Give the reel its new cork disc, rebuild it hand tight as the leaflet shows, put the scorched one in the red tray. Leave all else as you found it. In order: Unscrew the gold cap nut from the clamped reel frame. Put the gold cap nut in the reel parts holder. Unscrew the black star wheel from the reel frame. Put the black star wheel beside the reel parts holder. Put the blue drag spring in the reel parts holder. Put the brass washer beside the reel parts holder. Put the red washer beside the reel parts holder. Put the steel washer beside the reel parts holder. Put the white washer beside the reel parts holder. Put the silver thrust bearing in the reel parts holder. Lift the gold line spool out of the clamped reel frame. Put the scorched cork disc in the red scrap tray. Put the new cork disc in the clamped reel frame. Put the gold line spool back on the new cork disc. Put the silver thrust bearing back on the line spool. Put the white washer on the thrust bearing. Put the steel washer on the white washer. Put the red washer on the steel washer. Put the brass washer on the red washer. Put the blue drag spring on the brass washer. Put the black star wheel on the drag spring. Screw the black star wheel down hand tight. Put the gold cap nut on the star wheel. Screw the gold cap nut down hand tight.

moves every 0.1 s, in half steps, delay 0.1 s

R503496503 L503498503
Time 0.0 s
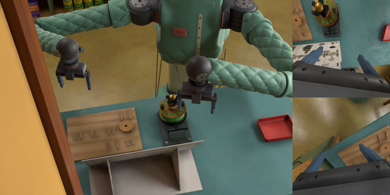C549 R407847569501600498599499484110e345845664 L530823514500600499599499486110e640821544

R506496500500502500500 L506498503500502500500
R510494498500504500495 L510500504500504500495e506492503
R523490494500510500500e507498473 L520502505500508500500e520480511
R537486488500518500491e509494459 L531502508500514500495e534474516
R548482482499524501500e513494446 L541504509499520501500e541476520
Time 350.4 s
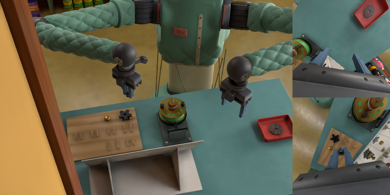C549 R469833545499600498577499437019e371805614 L566831521499600499569500428076e678781579

R579484504e548480447
R579490504e550480448
R578492503e551486447
R576496501e551490447
R578500503e553492448
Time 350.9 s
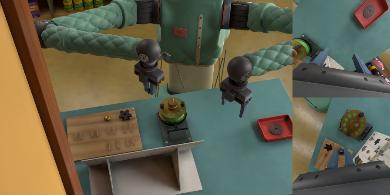C549 R491830546499600498577499436019e384799601 L566831521499600499569500428076e678781579

R575502503e553494451
R567508506e549500458
R558516506e542504462
R531524505
R510528504
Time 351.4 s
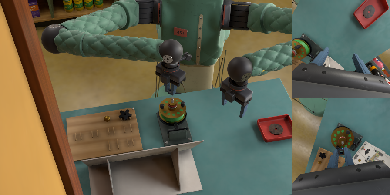C549 R510834546499600498577500436019e395797592 L567831521499600499569500428076e678781579

R497522503
R496510502
hold
R500500503
hold
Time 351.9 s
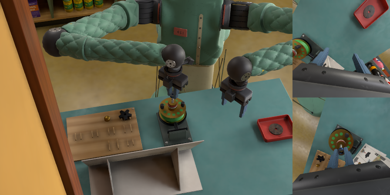C549 R509838546499600498577499437019e394799591 L566832521499600499569500428076e678781579

hold
hold
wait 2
R494498503
hold
hold
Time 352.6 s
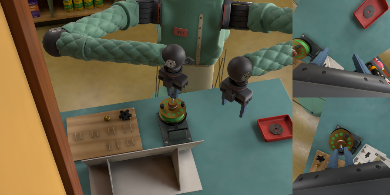C549 R509838546499600498577499436019e394799591 L567832521499600499569500428076e678781579

hold
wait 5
R500498503
R500500503
R500504503
R497506503
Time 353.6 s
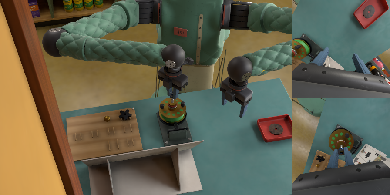C549 R509839546499600498577499437019e394800591 L567832521499600499569500428076e678781579

R497508503
R497510503
R500512503
R500512503
R499510501
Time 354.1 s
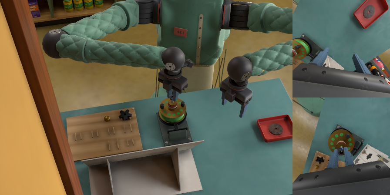C549 R509842546499600498577499436019e393802591 L566832521499600499569500428076e678781579

R499508501
R499508501
R499510501
R497510503
R497508503
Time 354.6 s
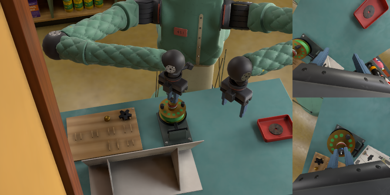C549 R509846546499600498577499437019e393804591 L567832521499600499569500428076e678781579

R499506501
R499502501
R499502501
hold
R497500503
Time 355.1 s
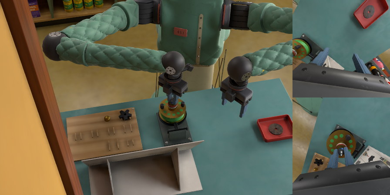C549 R509847546499600498577499437019e393804590 L566832521499600499569500428076e678781579

R499500504
hold
hold
R499500501
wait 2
R499500501500500500515
hold
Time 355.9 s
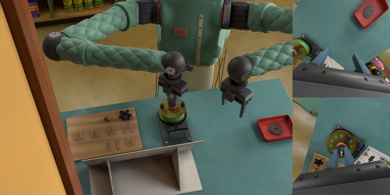C549 R509847546499600498577499436019e393804590 L567832521499600499569500428076e678781579

R499498501
hold
hold
hold
R497492503
R497484503500500500503
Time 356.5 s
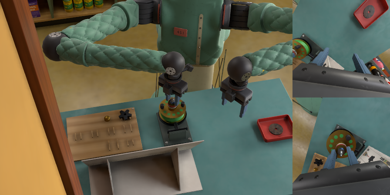C549 R509847546499600498577499437034e393804590 L567832521499600499569500428076e678781579

R497472503e506488500
R500460503500500500505
R496448504500498500500
R486444503499494499508
R461460506499484499500
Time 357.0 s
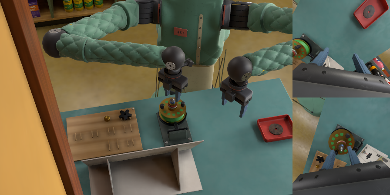C549 R508836546499600498579499438048e393799592 L567832521499600499569500428076e678781579

R434478511500472500507e458516532
R420490512500466500500e448524539
R420496512500464500507e448530539
R424500510500464500500e453532538
R425504509501466501505e454534539
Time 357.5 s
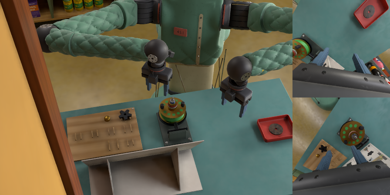C549 R488833548501600498594499465062e379804604 L566831521499600499569500428076e678781579

R424512510501466501500e454536542
R425524511500466500500e454540545
R432536513500468500500
R438548510499470501500
R445554508499472501500
